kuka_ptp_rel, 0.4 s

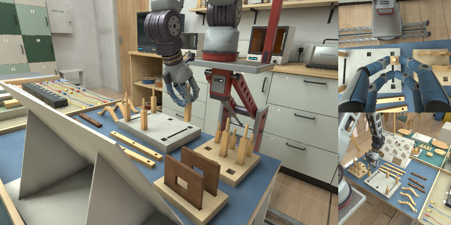R joints -9 45 118 8 42 -86, 577 83 154, -44 2 -90, 3 100 1, 12, tips 18 -13 146, 18 14 147, -18 4 143, -18 -6 143. Torso joints 520. Base. Camera 1093 470 356, -70 -62 -36, -67 74 3

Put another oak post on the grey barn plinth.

PTP_REL {A1 8.62, A2 -1.32, A3 5.80, A4 -6.10, A5 -4.38, A6 -3.48}
GRIP(0.0)
